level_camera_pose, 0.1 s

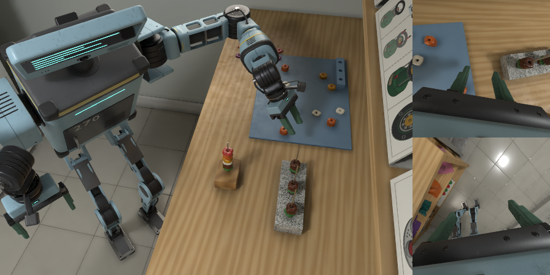R -421 812 454, 0 100 0, -78 0 -62, 110. L 254 945 853, 48 82 -32, -55 0 -84, 48. Base. Camera 1055, -3 76 65, 100 4 0
R395703363500600500422500438110 L564736463548582468445500416048 B500500500

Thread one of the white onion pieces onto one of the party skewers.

L571737474547582466442500419048
